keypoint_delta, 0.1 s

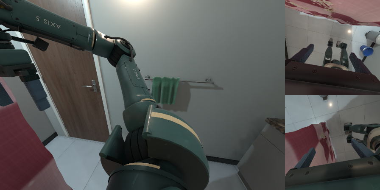R -300 123 210, 0 100 0, 99 0 -17, 110. L -380 153 -182, 0 100 0, 17 0 99, 110. Base. Head -80 26. Camera 1415, 0 44 90, 100 0 0

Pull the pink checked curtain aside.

R500500500 L499500500501500500501501500 B500482500
